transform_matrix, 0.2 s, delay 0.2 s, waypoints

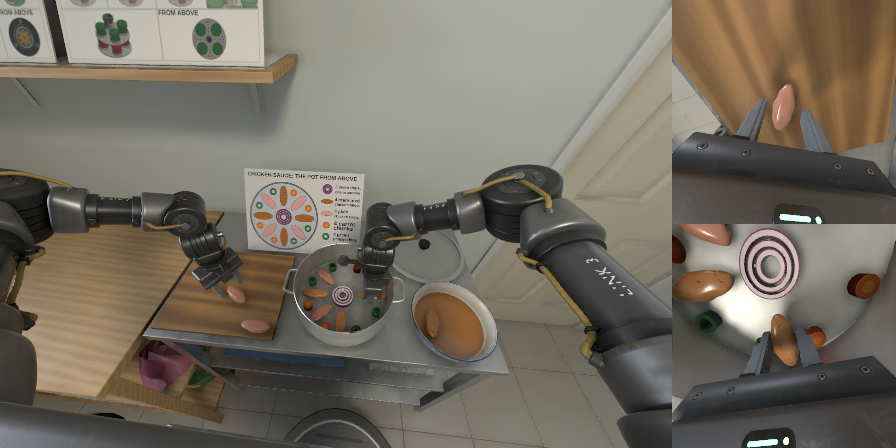R 482 -56 44, 0 0 -100, 100 2 0, 32. L 453 366 62, -1 0 -100, 84 -54 -1, 48. Base. Camera 132 9 670, 71 7 -70, 10 -99 0
right matrix: -0.019 1.000 0.004 0.482 1.000 0.019 -0.002 -0.056 -0.002 0.004 -1.000 0.044; gripper: 0.032
left matrix: 0.537 0.844 -0.006 0.453 0.844 -0.537 0.002 0.366 -0.001 -0.006 -1.000 0.062; gripper: 0.048
base: 0.000 0.000 0.000

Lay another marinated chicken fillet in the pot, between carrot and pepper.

right matrix: -0.021 1.000 0.003 0.483 1.000 0.021 -0.003 -0.056 -0.003 0.003 -1.000 0.034; gripper: 0.027
left matrix: 0.538 0.843 -0.005 0.452 0.843 -0.538 0.002 0.365 -0.002 -0.005 -1.000 0.050
base: 0.000 0.000 0.001
